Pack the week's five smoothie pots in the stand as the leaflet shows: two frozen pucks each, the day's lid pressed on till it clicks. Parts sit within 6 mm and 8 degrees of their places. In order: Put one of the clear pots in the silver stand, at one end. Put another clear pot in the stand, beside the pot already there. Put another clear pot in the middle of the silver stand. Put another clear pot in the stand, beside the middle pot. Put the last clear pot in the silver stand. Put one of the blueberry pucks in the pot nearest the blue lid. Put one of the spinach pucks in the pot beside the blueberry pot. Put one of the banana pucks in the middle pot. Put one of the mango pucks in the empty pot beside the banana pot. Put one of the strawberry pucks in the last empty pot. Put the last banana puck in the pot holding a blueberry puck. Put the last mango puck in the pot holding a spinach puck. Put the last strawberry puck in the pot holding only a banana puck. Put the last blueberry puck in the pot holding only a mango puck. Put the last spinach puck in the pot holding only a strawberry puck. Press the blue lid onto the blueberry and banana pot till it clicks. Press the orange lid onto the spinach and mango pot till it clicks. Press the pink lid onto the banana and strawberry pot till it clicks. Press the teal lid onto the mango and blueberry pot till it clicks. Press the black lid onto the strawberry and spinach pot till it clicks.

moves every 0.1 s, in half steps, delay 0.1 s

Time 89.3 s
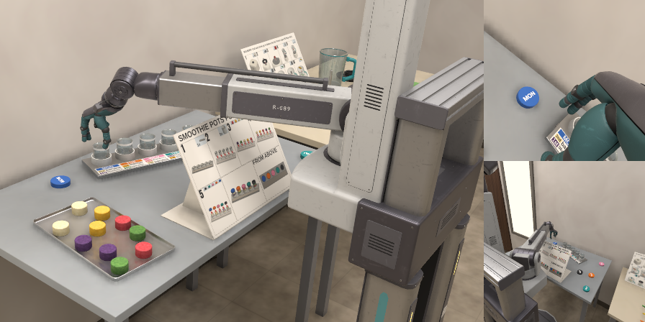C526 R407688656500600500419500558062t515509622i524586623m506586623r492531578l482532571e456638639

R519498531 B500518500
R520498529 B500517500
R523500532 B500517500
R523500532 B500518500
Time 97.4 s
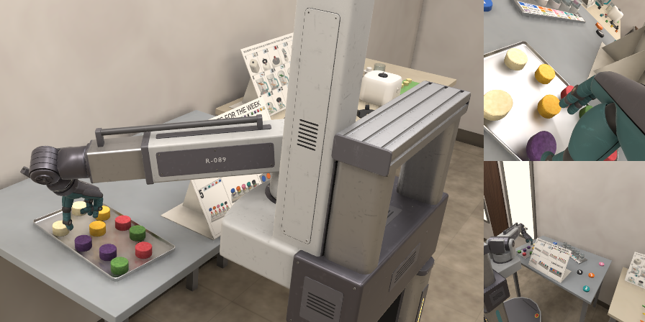C526 R414710580500600502554499584062t515509622i524586623m506586623r492531578l482532571e427655556

R503512490
R501504498
hold
hold
hold
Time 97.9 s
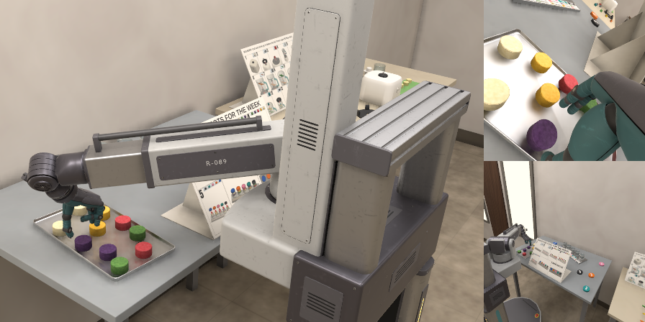C526 R415712578500600500558500581062t515509622i524586623m506586623r492531578l482532571e427658555

hold
hold
R497500503
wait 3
R500506503500508500500t500502500m500499500
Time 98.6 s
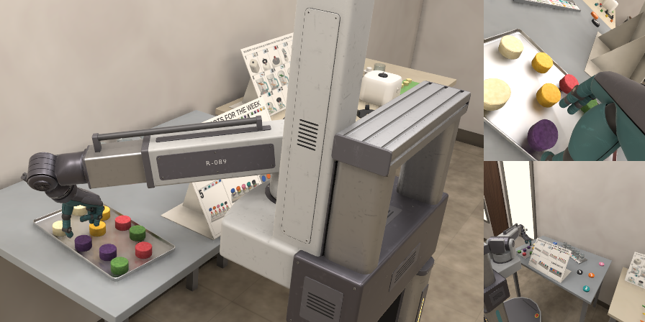C526 R415712578500600500558500581062t515509622i524586623m506586623r492531578l482532571e426658555

R502512504500516500500t501507499i500498500m500497499r500500498l501500499
R501518506500524500500t500501500i500499500m500499500r500501500l501500500
R502524504500530500500
R500532503500524500500m500501500l500500501
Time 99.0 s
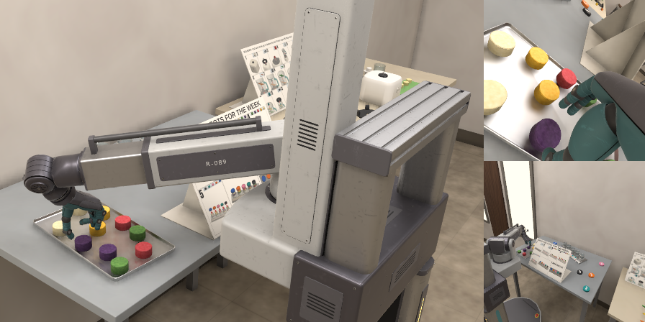C526 R415715578500600500569500572057t515512622i524585623m506584623r492531578l482532570e424660556

R500536503498514499500t500499500
R500530503
R500518503
R502508501500500500500
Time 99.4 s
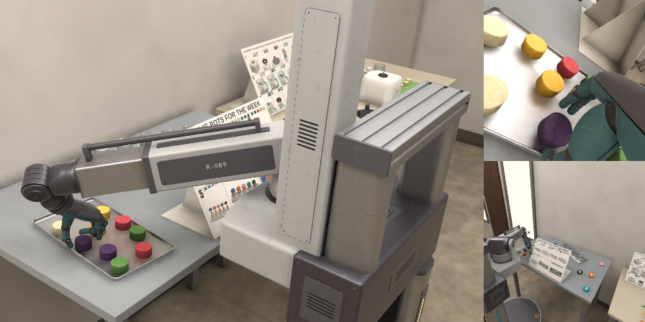C526 R415722578500600500575500566060t515510622i524585623m506585623r492532578l482532571e421666558

hold
R499500502
hold
Rt500502500i500499500m500498500
R500500503t500506500i500496500m500495500
hold
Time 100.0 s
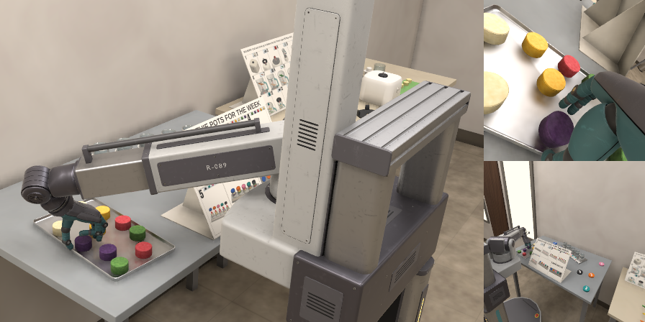C526 R415723578500600500575500566059t515510622i524585623m506585623r492532578l482532571e421667558

Rt500504500m500495500
Ri500497500m500495500
Rt500496500i500496500m500495500
Rm500495500
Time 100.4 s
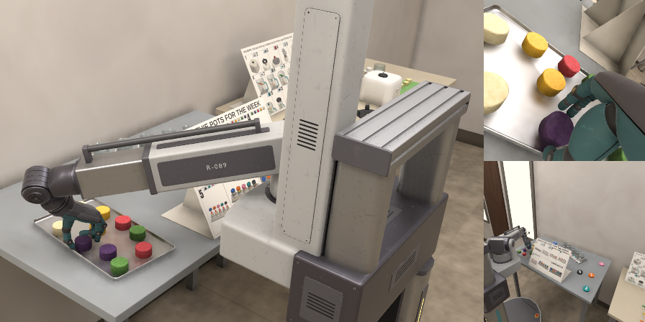C526 R415723578500600500575500566049t515515622i524581623m506579623r492532578l482532571e421667558

Ri500496500m500495500
Ri500495500m500495500
Ri500494500m500495500
Ri500494500m500495500
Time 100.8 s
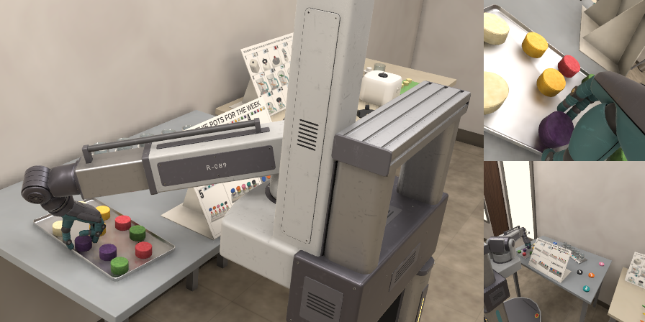C526 R415723578500600500575500566048t515511622i524576623m506572623r492532578l482532571e421667558

Ri500494500m500495500
Ri500494500m500495500
Ri500494500m500495500
Ri500493500m500495500
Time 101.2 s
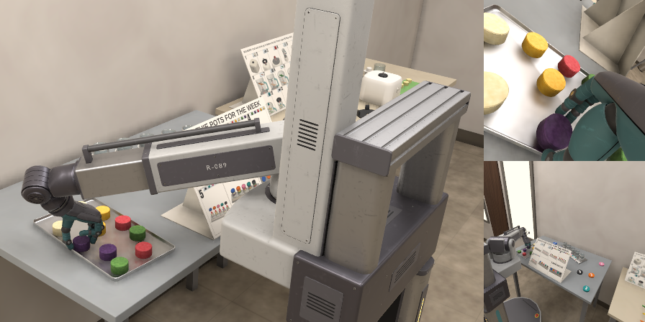C526 R415723578500600500575500566041t515511622i524568623m506566623r492532578l482532571e421667558

Ri500493499m500495500
Ri500499500m500494500
Rt500507499i500498500m500499499r500499499l501500500
Rt500512498i499496499m500498498r500499497l501500498
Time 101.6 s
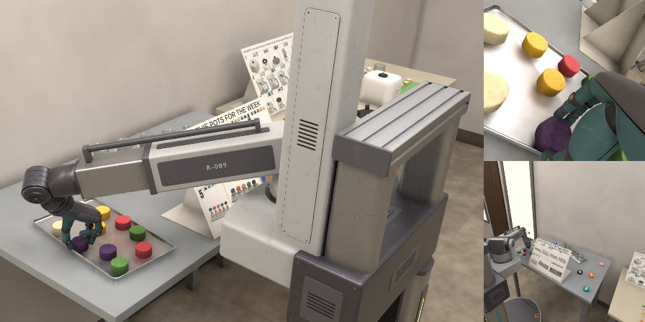C526 R415723578500600500575500566038t515510623i524564623m506562624r492532578l482532571e421667558

Rt500514498i499494499m500496497r500499496l502499496
Rt500508499r500499496
Ri499492499r500499496l502499496
Rt501507499r500499496l501499496
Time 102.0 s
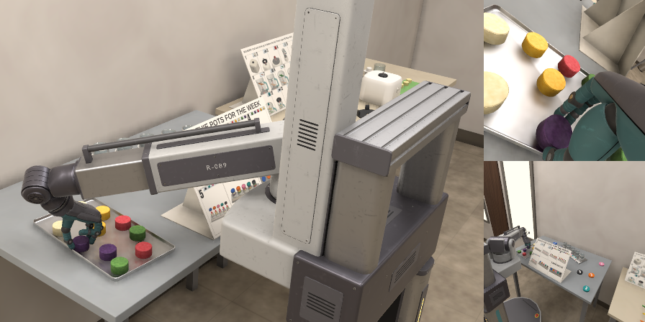C526 R415723578500600500575500566035t515514622i524565623m506563623r492531575l483531567e421667558

Rr500499496l501499496
Rt501508498r500499496l501499496
R500496503t501509498r500499496l501500496
R500476503r500499496
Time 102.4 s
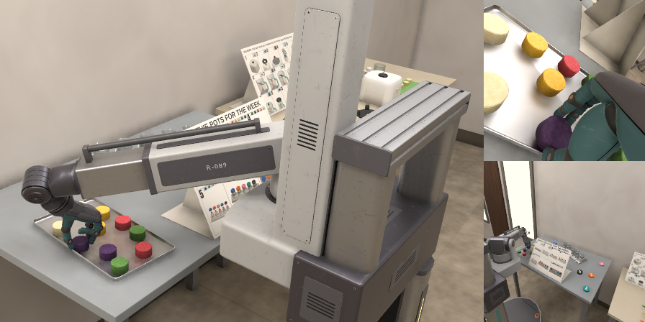C526 R415723578500600500575500566035t515513623i524564623m507563623r492530571l483530562e421667558

R502452504r500499496
R501428514t501509498r500499496l500500498
R498416530t501510498m499494498r500500496
R497432557t501511498i499492499l500501498
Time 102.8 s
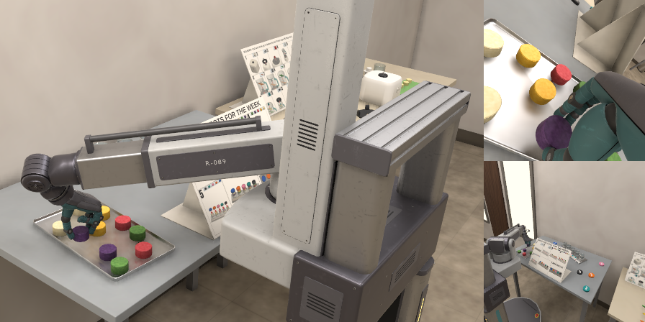C526 R415713579500600500575500566034t515514623i524564623m507563623r492528567l483530559e422659559

R496454580500498500500t501512498r499500497
R495472590r499500497
R496478596
R496480598
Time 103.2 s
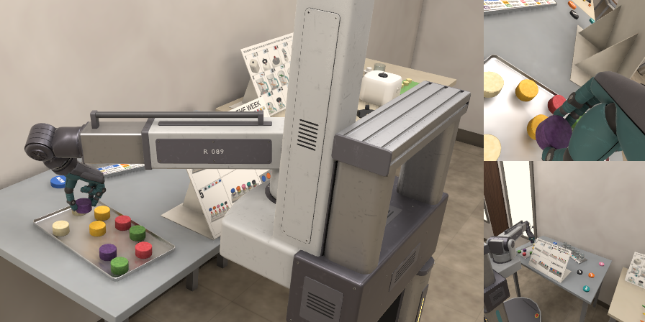C526 R415702594500600499575500566034t515514623i524564623m506562623r492528564l483531556e421649572

R495480600503498500500
R497482604
R499486604502498501500
R497486604
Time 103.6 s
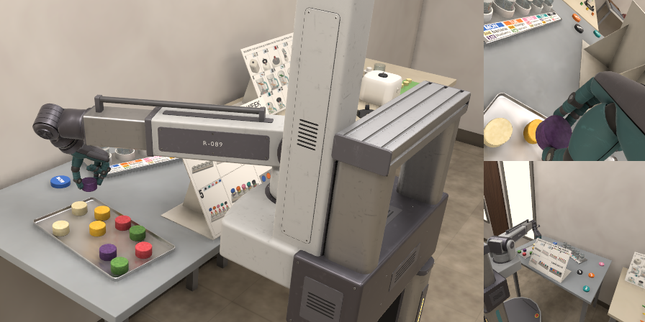C526 R414697615500600500574500567034t515514623i524563623m506562623r492528564l483531556e420646589

R494486604500498500500
R491488604
R489492600503498500500
R488496599
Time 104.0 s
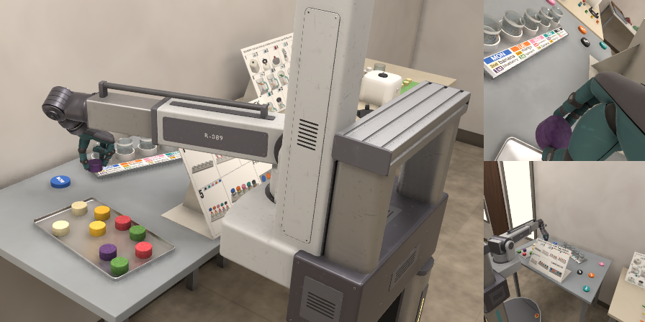C526 R413694637500600499574501568034t515514623i524563623m506562623r492528564l483531556e418643608

R486500598502498501500
R486506601
R485508602
R484506604
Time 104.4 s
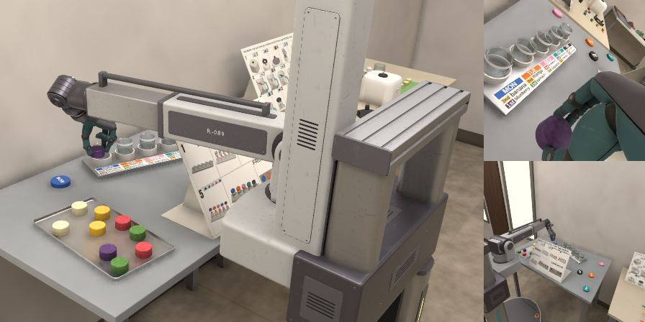C526 R410694658500600499573500568034t515514623i524563623m506562623r492528564l483531556e415643626

R481502604502498501500
R482502605
R485506605
R483518595
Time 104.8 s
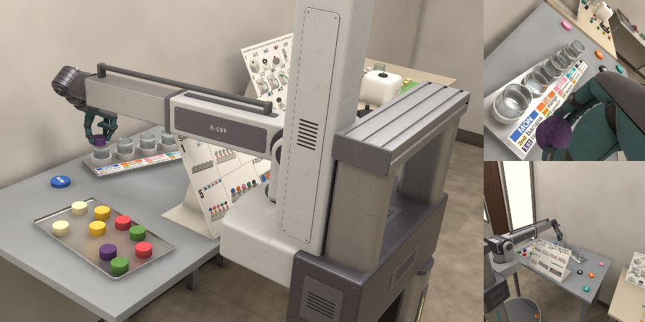C526 R406695681500600499572501569034t515514623i524563623m506562623r492528564l483531556e410644646

R483530582502498501500
R488538552
R495536522
R499522507
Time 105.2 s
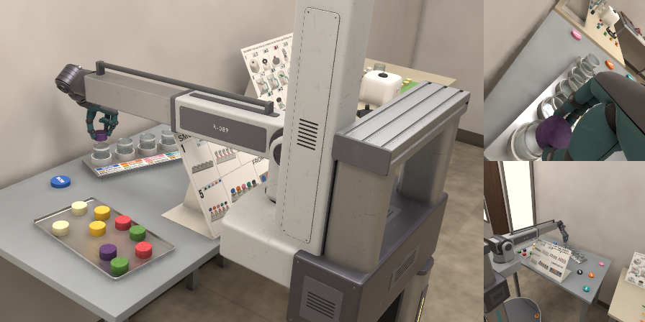C526 R403700697500600499572501569034t515514623i524563623m506562623r492528564l483531556e406649661

hold
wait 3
R500500500
hold
hold
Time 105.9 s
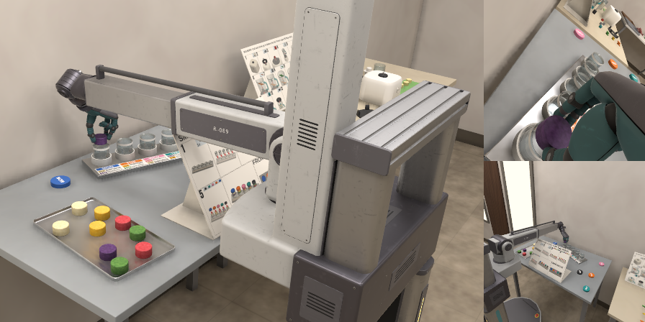C526 R403703698500600500572500570034t515514623i524563623m506562623r492528564l483531556e406651662

hold
R501502498
R503506497
R504508498500500497500t500512497i498492498m501495498
R503510500
R503510500
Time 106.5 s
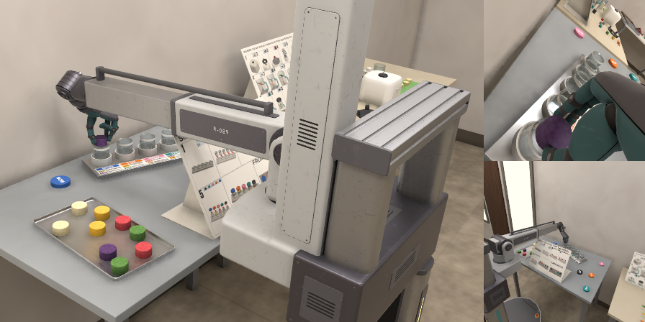C526 R403704697500600500572500570034t515514623i524564623m506562623r492528564l483531556e406653661

R502508501
R502508501
R500510500
R500508500
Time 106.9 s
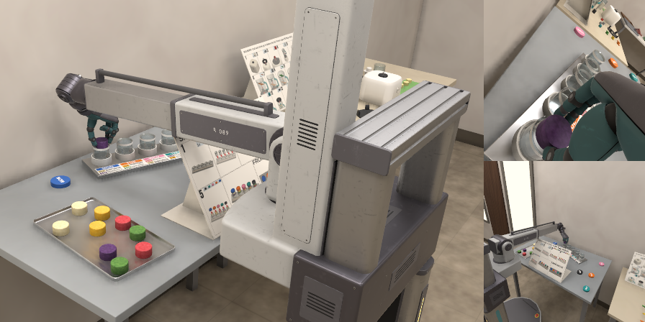C526 R404707697501600500572500570034t515515622i524564623m507563623r492528564l483531556e406654661

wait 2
Rt500505499i499495499m500497499r500500499
R500500500t500501500i500501500m500501500r500500499
Rt500499500r499500500
Rm500501500r499500500
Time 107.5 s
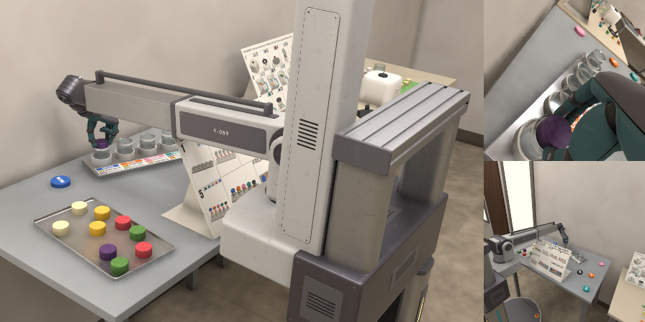C526 R404707697501600500572499570035t515514622i524565623m507563623r492528564l483531556e406655661

R502500501t500499500i500501500m500501500r500500499
Rt500499500r500500499
Rt500495500i500505500m500506500r500500501l500500501
Rt500493499i500511500m500512500r500501506l500500502
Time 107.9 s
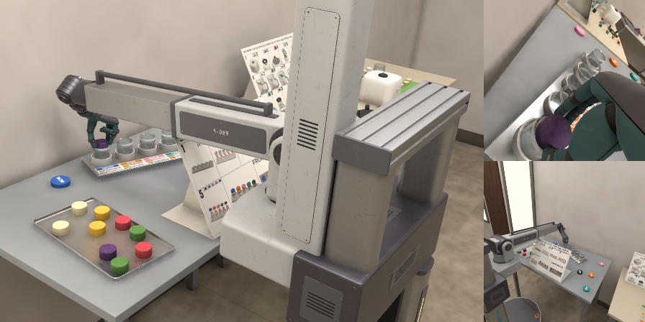C526 R404707697501600500572500570038t515512623i524567623m507565623r492528564l483531556e406655661

Rt500492499i499515500m500517500l500500507
Ri499514500m499515500r500503507l500501510
Rt500499500r499502508l500501507
Rr499501507l499502505
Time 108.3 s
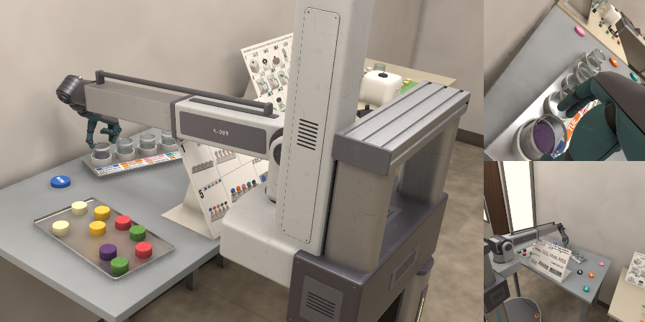C526 R404707697501600500572500570062t515504622i524581623m507581623r492530570l482531562e407655661

Rt500503501l500501502
Rt500503500r500500502l500500505
Rt500503500l500500504
R500496500i500501500
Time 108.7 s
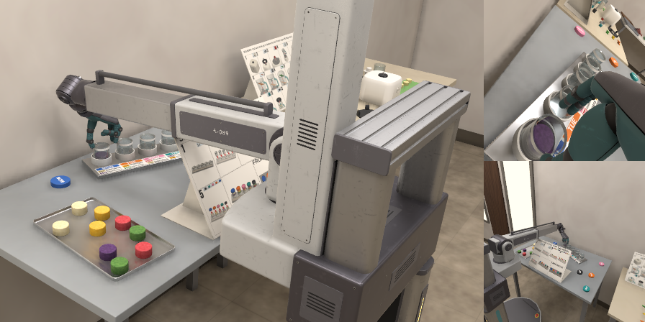C526 R404707697501600500572500570063t515506622i523585623m506585623r491531577l482532567e406655661

R500478500t500502500
R502460494t500505500i500499500m500497500r500500499l501500500
R507454467500502500500t500501500i500502500m500499500r500501500l500500501
R510462438t500502500i500498500
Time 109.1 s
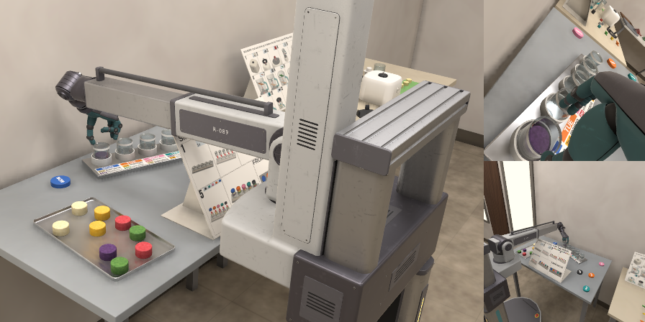C526 R404703696501600500572500570060t515510622i523586623m506584623r491531578l482532570e407651660

R514480418500504500500t500504500i500501500m500499500r500500499
R516494412t499500500i500501500m500501500r500500499
R517498408500504500500i500499500
R516498406t500502500i500500499m500499500r500499499l501500500
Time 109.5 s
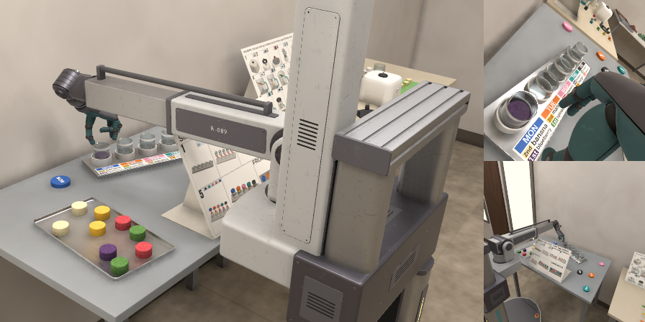C526 R407698680500600500573499568057t515513622i523586623m506583623r491532578l481532570e410647645

R516498406497504500500t500508499i500497500m500496499r500499496l501500497
R517500405497506500500t500499500i500499500m500501500r500499500l501500500
R516500406t500497500m500502500
R514500408498504499500r500500502
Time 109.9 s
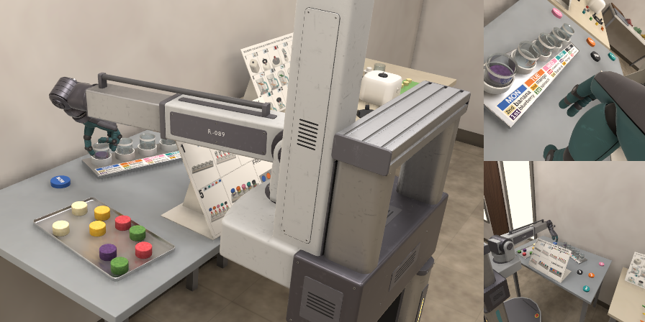C526 R410697659500600501576500565051t515516622i523584623m506581622r491531576l482532568e414646627

R519502409498504499500
R526506410498504499500
R535510412498506499500
R539514413
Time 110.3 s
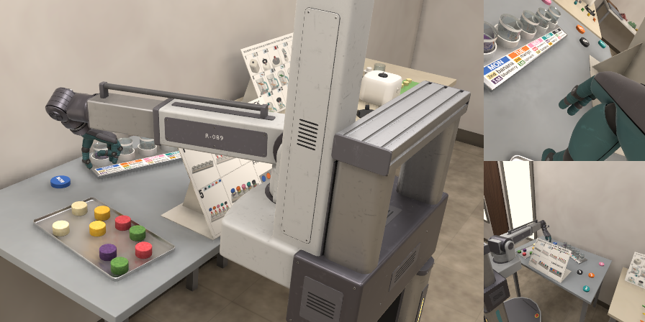C526 R415698639500600501577499564057t515512622i523584623m506584623r491531578l482532570e419647610

R548518418497504500500
R555520421497506500500
R557520425
R560520428498504499500
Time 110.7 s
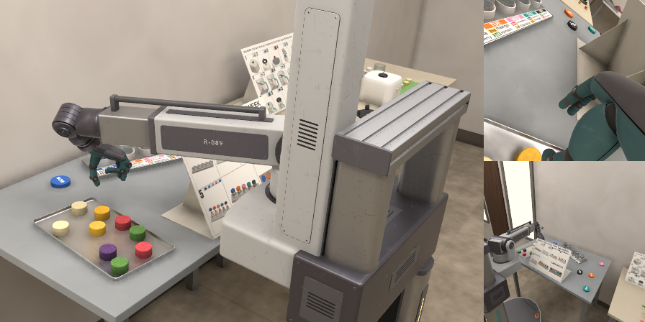C526 R425701620500600501580500561057t515512622i523584623m506584623r491531579l482532570e429649594

R563520425498506499500
R560520425
R555524428498504499500
R551532433498506499500
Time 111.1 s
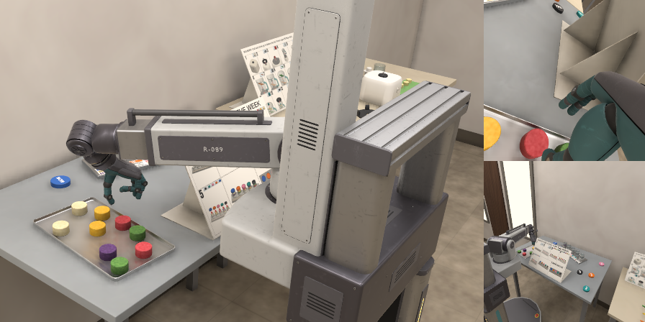C526 R438705604499600501581500558057t515512622i523584623m506584623r491531579l482532570e442652580

R537556453
R523576475
R511566491
R503540500
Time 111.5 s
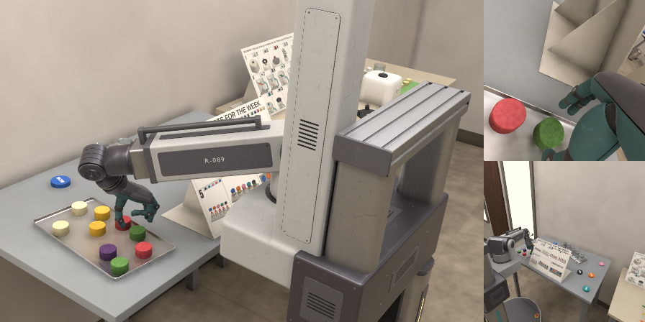C526 R446717593500600501583500556057t515511622i523584623m506584623r491531579l482532570e450661572

R500518503
hold
R500500503
hold
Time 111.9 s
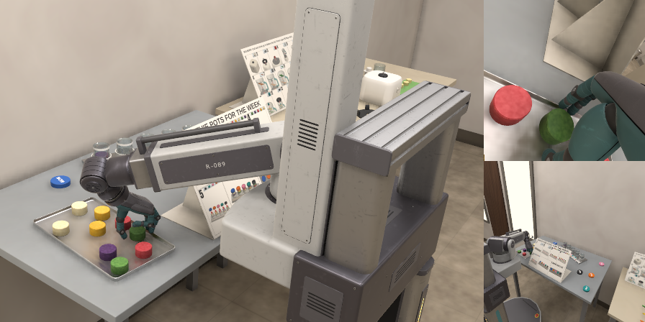C526 R447723592500600500583500556057t515511622i523584623m506584623r491531579l482532570e450666571

hold
hold
R499500504
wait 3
Rt500503500i500499500m500497500
Rt500505500i500497500m500495500
hold
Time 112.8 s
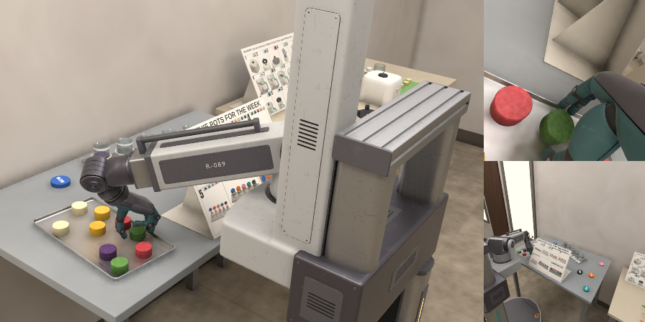C526 R447723592500600500583500556057t515512622i523584623m506584623r491531579l482532570e450666572

Rm500495500
Ri500498500m500495500
Ri500498500m500495500
Rt500501500m500495500
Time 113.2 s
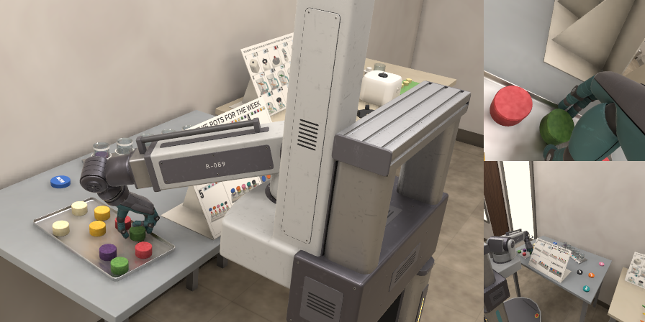C526 R447723592500600500583500556048t515516622i523581623m506577623r491531579l482532570e450666572

Rt500502500i500498500m500495500
Rt500503500i500498500m500495500
Rm500495500
Rt500503500i500498500m500499500
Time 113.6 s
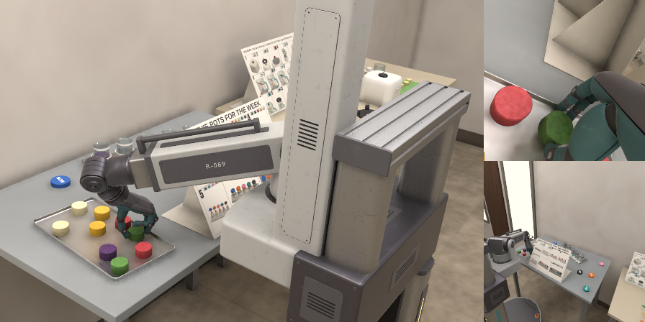C526 R447723592500600500583500556042t515518622i523579623m506572623r491531579l482532570e450666572

Rt500499500i500496500
Ri500493500
Ri500492500
Ri500492500
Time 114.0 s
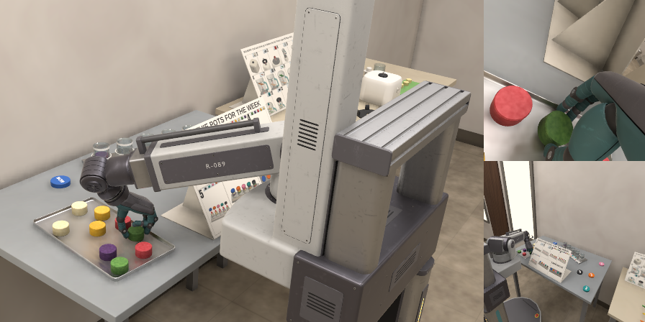C526 R447723592500600500583500556040t515517622i523573623m506571623r491531579l482532570e450666572

Rt500503500i500497500m500499500
Rt500509499i500497499m500497499r500500498
Rt501514497i500495498m500494498r500499496l501500497
Rt501515497i499493499m500494498l502499496
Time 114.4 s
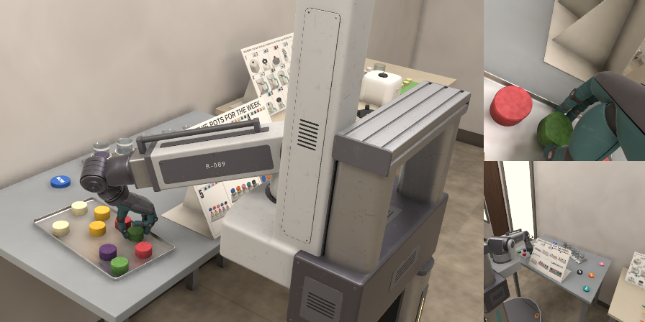C526 R447722592500600500583500556037t515518622i524571623m506570623r491531578l482532570e450666572

Rt501511498m500495499r500499496
Rt501508498m500496499r500499496l502499496
R500488503r500499496l501499496
R499464504r500499496l501499496
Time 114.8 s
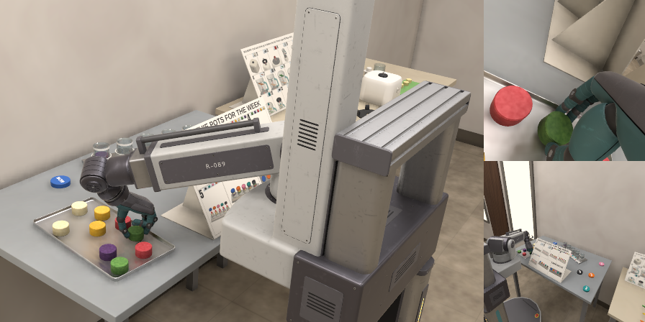C526 R447722592500600500583500556035t515519622i524570623m506569623r492530574l484531565e450666572

R496442507t501509499i500494499r500499496l501500497
R493422515t501510499r500499496l501500497
R481424529t501512498i499493499m500496499r500499496l500500498
R462440549t502513498m500495499r500499496l500500498
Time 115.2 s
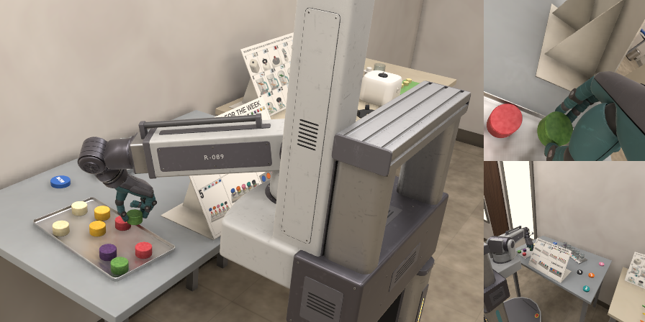C526 R446708594500600500583500556035t515519622i524570623m506569622r492529570l484530560e450656573

R448458569t502513497r500500496
R442470579500498500500i499492498r500500496l500501499
R441478583l500501499
R439486582m500495498r500500497l500501499
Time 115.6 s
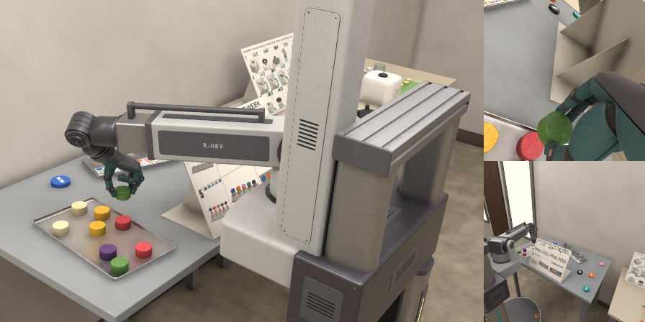C526 R435700608500600500582500557035t516520622i524570623m506568623r492528566l483530558e440648583

R441486581
R443484580502498501500
R451484584
R460486592
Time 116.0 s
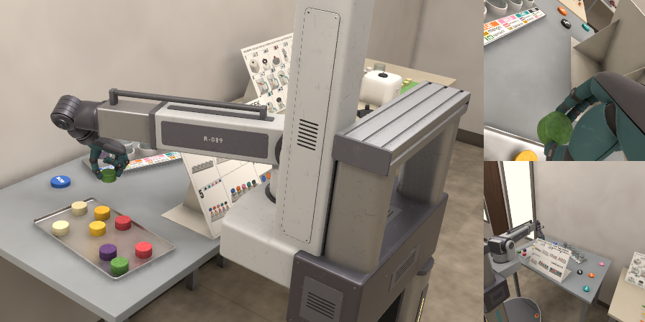C526 R422696625500600499582500557034t516519622i524570623m506568622r492528565l483531556e427645598

R468490598
R476494597
R483496598502498501500
R493500596
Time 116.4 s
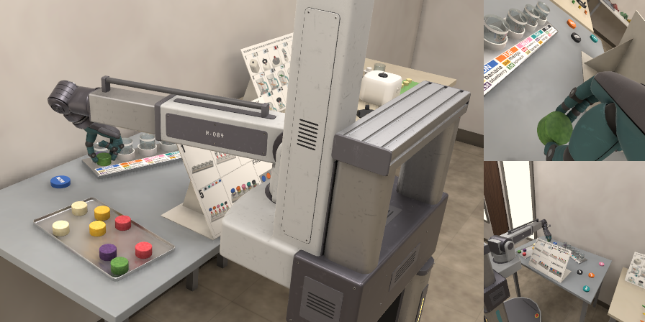C526 R416694646500600499582500557034t516519622i524570623m506568622r492528565l483531556e419643615

R500504597
R503504599
R508502600
R512502598
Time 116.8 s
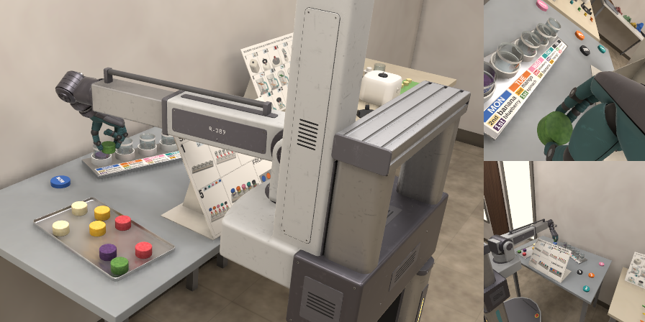C526 R416694666500600499582501558034t516519622i524570623m506568622r492528565l483531556e417644633

R512502598
R512504598500498500500
R510508600
R506512602
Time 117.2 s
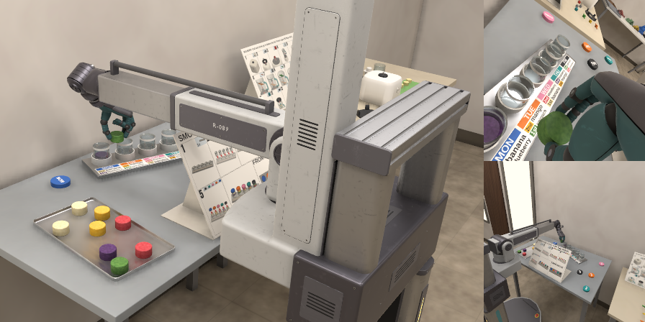C526 R418695687500600499581501558034t516520622i524570623m506568622r492528565l483531556e418644652

R505518598
R505530588
R503534562
R501532530
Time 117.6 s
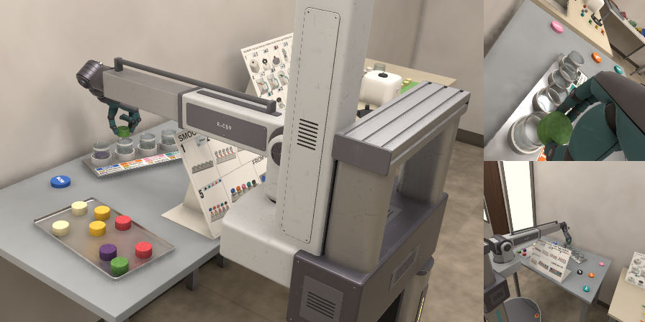C526 R419700707500600499581501558034t516520622i524570623m506568622r492528565l483531556e418647670

R502524507
Rt500509498i499494499m500498499r500501498
hold
Rl501500501
